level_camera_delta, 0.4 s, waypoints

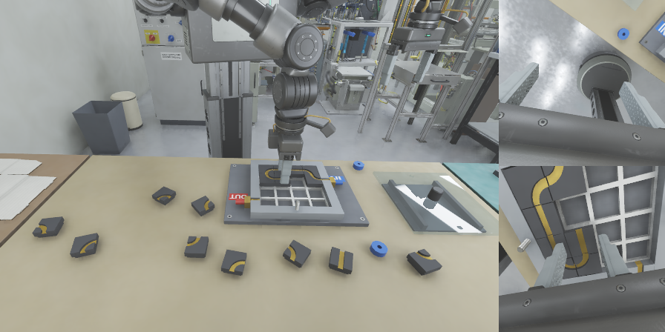R 94 364 495, 0 100 0, 0 0 -100, 45. L 418 174 675, 0 100 0, -94 0 -33, 110. Base. Camera 1265, 1 57 82, 100 -2 0

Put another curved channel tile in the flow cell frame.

R465460489500518500505 L500500500 B500500500
